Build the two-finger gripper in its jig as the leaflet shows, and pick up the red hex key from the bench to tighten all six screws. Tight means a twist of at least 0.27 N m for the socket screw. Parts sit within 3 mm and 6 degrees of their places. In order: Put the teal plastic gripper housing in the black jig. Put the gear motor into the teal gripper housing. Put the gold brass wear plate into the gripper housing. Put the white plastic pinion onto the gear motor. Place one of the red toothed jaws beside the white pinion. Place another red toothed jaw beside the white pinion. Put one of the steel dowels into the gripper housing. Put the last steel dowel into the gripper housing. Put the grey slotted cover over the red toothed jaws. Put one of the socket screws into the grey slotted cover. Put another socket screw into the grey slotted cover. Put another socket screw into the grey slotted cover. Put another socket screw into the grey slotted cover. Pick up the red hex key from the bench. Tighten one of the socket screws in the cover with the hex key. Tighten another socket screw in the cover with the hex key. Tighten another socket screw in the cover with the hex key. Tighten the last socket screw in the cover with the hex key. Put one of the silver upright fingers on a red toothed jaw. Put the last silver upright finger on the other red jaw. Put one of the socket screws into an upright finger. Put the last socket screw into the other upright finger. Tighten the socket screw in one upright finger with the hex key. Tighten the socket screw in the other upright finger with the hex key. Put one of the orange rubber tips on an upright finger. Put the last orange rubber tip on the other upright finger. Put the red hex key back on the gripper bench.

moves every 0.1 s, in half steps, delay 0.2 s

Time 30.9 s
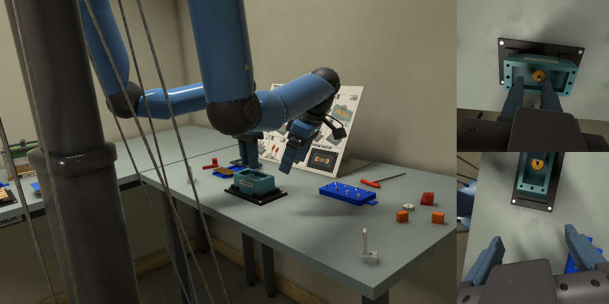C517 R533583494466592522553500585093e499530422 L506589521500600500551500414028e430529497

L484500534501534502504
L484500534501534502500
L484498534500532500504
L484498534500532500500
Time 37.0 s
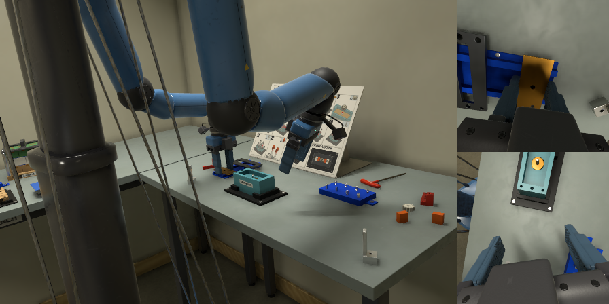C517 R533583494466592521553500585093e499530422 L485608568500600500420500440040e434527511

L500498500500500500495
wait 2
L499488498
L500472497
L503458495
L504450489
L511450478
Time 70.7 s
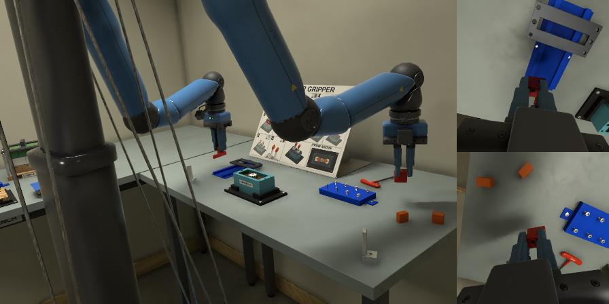C517 R598590474500600501406500533015e528540436 L483590575500600500572500431015e434544513

R455496506500482500500 L515498462500466500500
R455496506500480500500 L515498462500466500500
R454496504500480503500 L515498462499464498500
R453496506500480503500 L516498463499464498500
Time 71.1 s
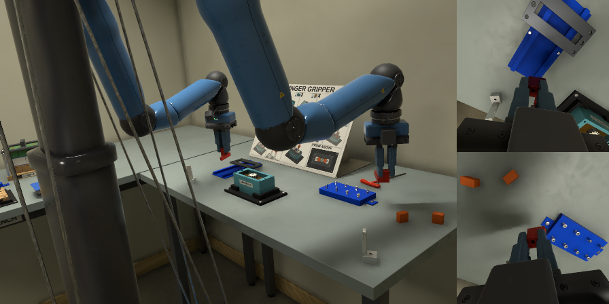C517 R587589476501600500402501518015e520543434 L487589566500600500588500453015e432545508

R454496507500482500500 L516498463498466501500
R454496507500482500500 L515496462500466500500
R454496507500480500500 L513496463500466500500
R453496506500480500500 L515496462500466500500
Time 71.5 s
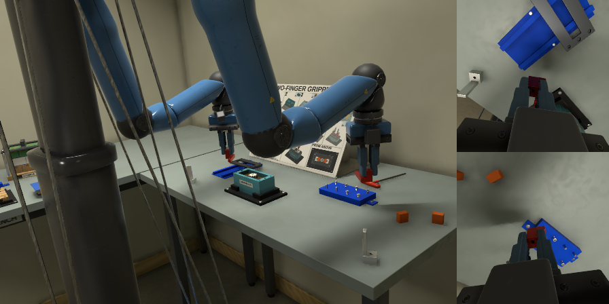C517 R577589477500600500400500503015e513545431 L490589557500600500598500478015e432546505

R454498504501482502500 L516496460499464498500
R454496504501482502500 L516498460499464498500
R455496506500482500500 L516498460500466500500
R461496506500482500500 L515496462500466500500
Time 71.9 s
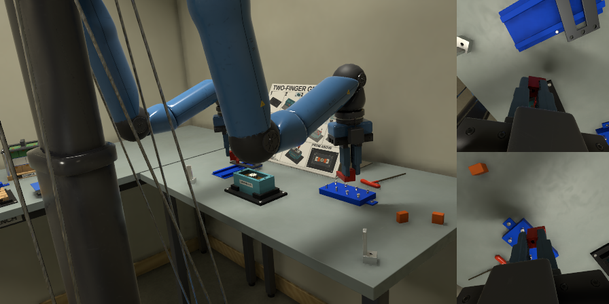C517 R567588478500600501401500488015e507546428 L494588549500600500600500505015e430546502

R465496505500486500500 L515496462499464498500
R474498503500490500500 L515496462499464498500
R483500501498492501500 L515496462500466500500
R491498502 L515498462500466500500
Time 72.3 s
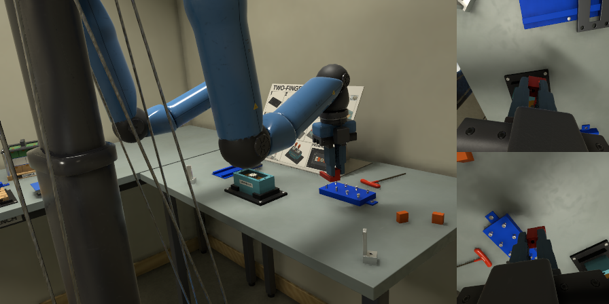C517 R557587480501600500403501475015e502547425 L498588539501600500593499535015e430547500

L515500464500466500500
L513504471497478500500
L511506475497490500500
L508508478
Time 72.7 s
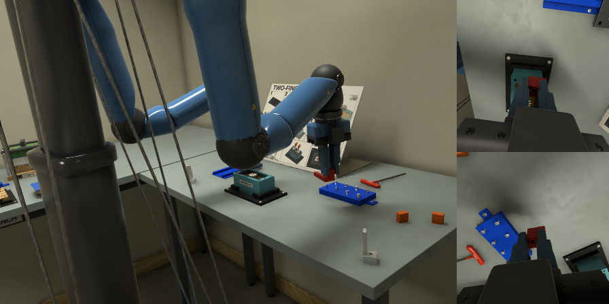C517 R556587480500600500404500472015e502547425 L501588531500600501582500558015e430547498

L506510482
L506510485
L504510486
L502506490
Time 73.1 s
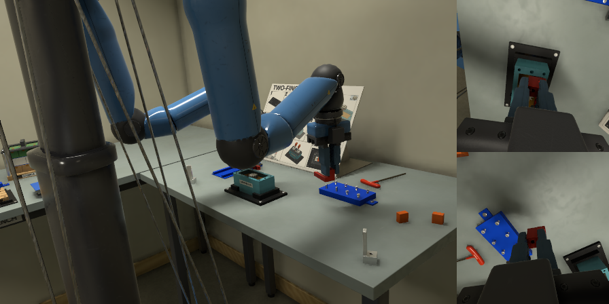C517 R556587480500600500404500472015e502547425 L502590527500600500580500560015e430547498

L502502496
hold
L500500500
hold
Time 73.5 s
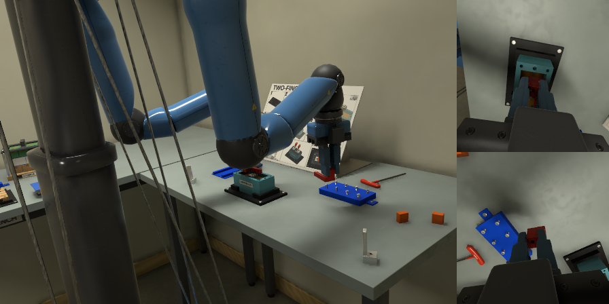C517 R556587480500600500404500472015e502547425 L503591525500600500580500560015e429547497

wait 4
L500500497
hold
L499500498503500500500
L499500498
L499502498500500500500
